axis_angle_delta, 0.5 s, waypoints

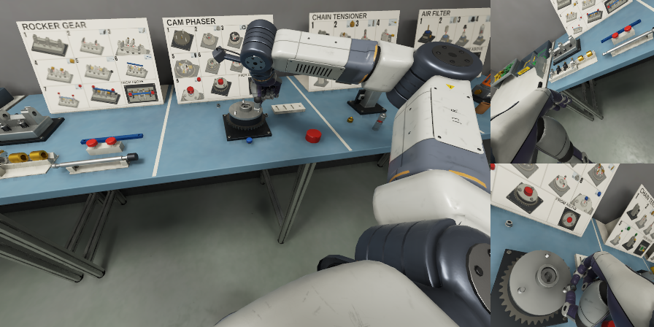R 563 -357 80, 0 0 -100, 66 -75 0, 3, tips 18 33 107, 19 58 108, 7 44 65, -10 42 57, -22 41 52. L 400 400 164, 0 0 -100, -100 0 0, 96, tips 15 12 123, 21 -106 124, 4 -106 125, -13 -107 122, -28 -104 102. Base. Head -31 46. Camera 119 -41 384, 60 -35 -72, -51 -86 0

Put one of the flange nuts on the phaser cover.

right position: 0.0 0.0 -0.9; rotation: -0.79 -0.61 -0.03 1.9; gripper: 0.0; thumb: 0.1 0.3 -0.2; index: 0.1 -0.4 -0.2; middle: 0.0 0.0 0.0; ring: 0.0 0.0 0.0; little: 0.1 -0.1 0.1
left position: 0.0 0.0 0.0
